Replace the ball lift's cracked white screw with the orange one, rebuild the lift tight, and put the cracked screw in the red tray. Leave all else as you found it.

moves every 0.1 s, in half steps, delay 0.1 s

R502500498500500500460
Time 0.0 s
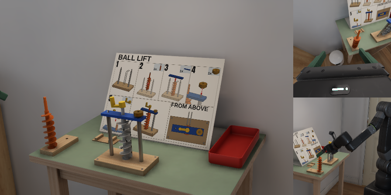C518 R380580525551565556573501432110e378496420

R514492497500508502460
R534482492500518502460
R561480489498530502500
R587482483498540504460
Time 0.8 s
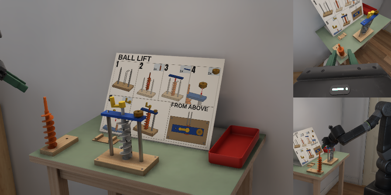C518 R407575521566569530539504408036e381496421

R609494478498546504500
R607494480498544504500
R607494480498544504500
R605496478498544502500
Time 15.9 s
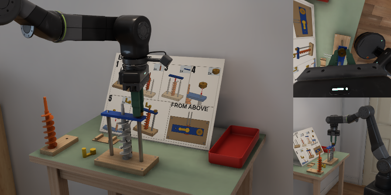C518 R489592498500600500487500401025e420507442

R498500498502396500500
R498500498502402500500
R498500498500438498500
hold
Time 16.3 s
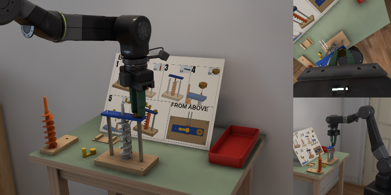C518 R489592498500600500556500417025e420507442

R498500498500498500500
hold
R498500498500500500514
R498500498500500500513
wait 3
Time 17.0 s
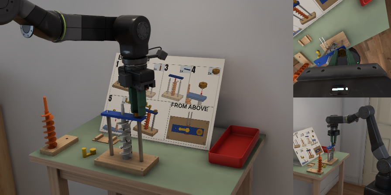C518 R489592498500600500560500420029e420507442

R500498498
R500498498500508500500
R500498498500546500500
R498498500500588500500
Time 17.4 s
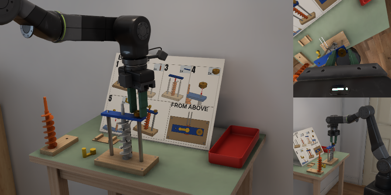C518 R489593498500600500558500418038e420507442

R498498500500606500500
R500498498502608500500
R500498498502608500500
R498498498500608502500
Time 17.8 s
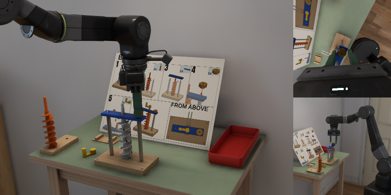C518 R489593498500600500488500401038e420507442

R498498500500608502500
R500500498500608500500
R498500498500610500500
R498498498500610500500
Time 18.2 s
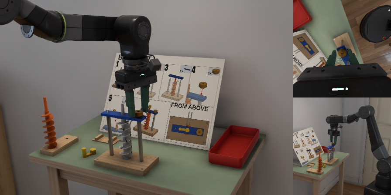C518 R489593498500600500418500442038e420507442

R498498498500608500500
R498498498500608502500
R500498500500608502500
R500498500500608500500
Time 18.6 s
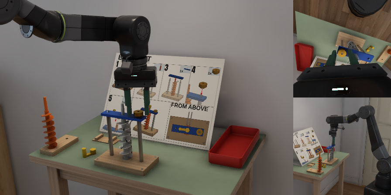C518 R489593498500600500402500522038e420507442

R498500498500608500500
R498500498500608500500
R500498498500610500500
R498498498500610500500
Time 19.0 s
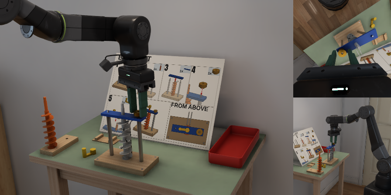C518 R489593498500600500450500587038e420507442

R498498498502608502500
R498498498502608500500
R500498498500608500500
R498498500500608502500
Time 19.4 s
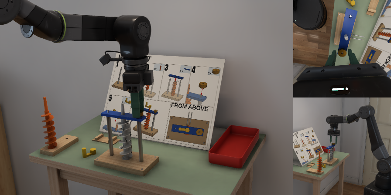C518 R489593498500600500531500595038e420507442

R500500500500608500500
R500500498500608500500
R498498498500608500500
R498498498500610500500
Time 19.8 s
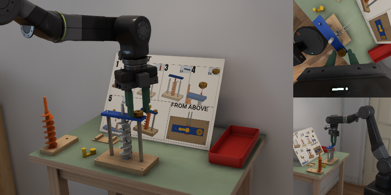C518 R489593498500600500591500542038e420507442

R498498500500610500500
R498498498500600500500
R498500498500562500500
hold
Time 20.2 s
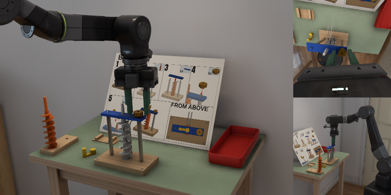C518 R489592498500600500593500463038e420507442

hold
R500498498502500500462
hold
hold
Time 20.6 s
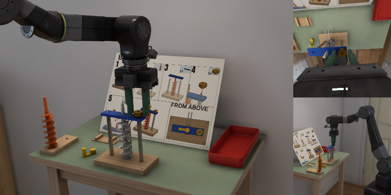C518 R489593498500600500589500454038e420507442

hold
hold
hold
R500498498500492500500
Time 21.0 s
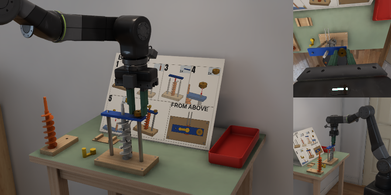C518 R489593498500600501589501454027e420507442

R500498498500454498500
R500498498500412498500
R500498500500394498500
R500498498500392498500
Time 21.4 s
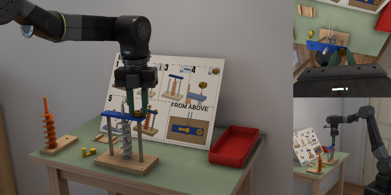C518 R489593498500600501599501487027e420507442

R498498498500392498500
R498498498500392498500
R498498498500392498500
R498498498500392498500
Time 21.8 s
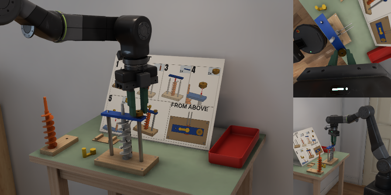C518 R489593498499600500576501564027e420507442

R498498498502390498500
R498498498502390500500
R498498498500392500500
R498498498500392500500
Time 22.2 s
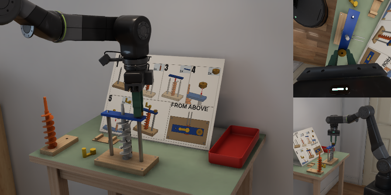C518 R489593498500600500504500600027e420507442

R498498498500392500500
R498500498500392500500
R498500498500390500500
R498500496502390500500
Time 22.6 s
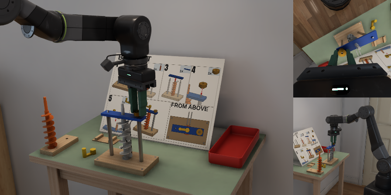C518 R489592498500600500429500570027e420507442

R498500496502392500500
R498500496500392500500
R498500496500392498500
R500500496500392498500
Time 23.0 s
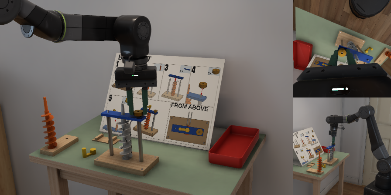C518 R489592498500600500400500495027e420507442

R500500496500392498500
R500500496500390498500
R500500496500390498500
R500500498500392498500
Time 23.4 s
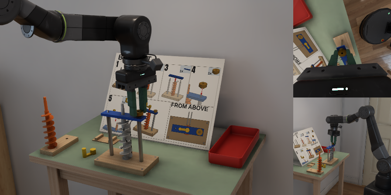C518 R489592498499600500437500422027e420507442

R500500498500392498500
R500500498500392498500
R500500498502392498500
R500500498502398498500
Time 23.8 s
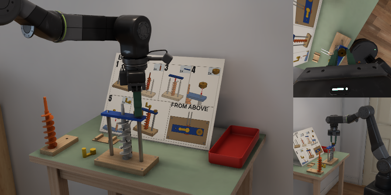C518 R489592498499600500514500401027e420507442

R500500498502436498500
hold
R500500498500498500500
hold
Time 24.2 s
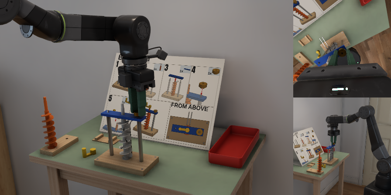C518 R489592498500600500559500420027e420507442

hold
R500500498500500500515
R500500498500500500511
hold
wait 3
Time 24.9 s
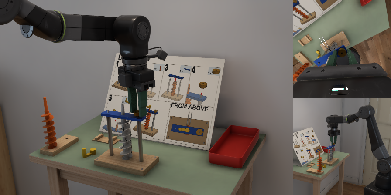C518 R489593498500600500560500420038e420507442

R498498498500508500500
R498498498500546500500
R498498500500588500500
R498498500500606500500
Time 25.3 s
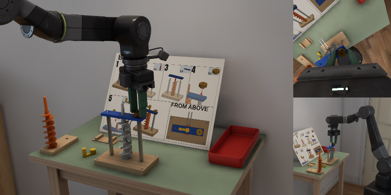C518 R489593498500600500547500412038e420507442

R498498498500608500500
R500498498500608500500
R500498498502608500500
R498500498502608500500
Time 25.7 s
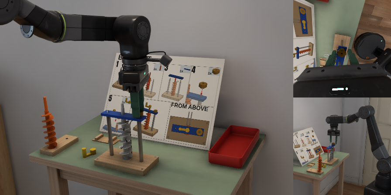C518 R489592498500600500467500405038e420507442

R498498498500610502500
R500498500500610502500
R500500500500608500500
R498500498500608500500
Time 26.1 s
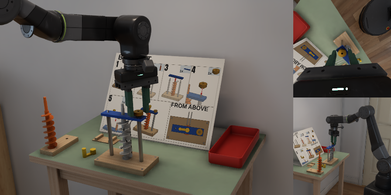C518 R489592498500600500408500461038e420507442

R498498498500608500500
R498498498500608502500
R498498498500608502500
R500498498500608500500
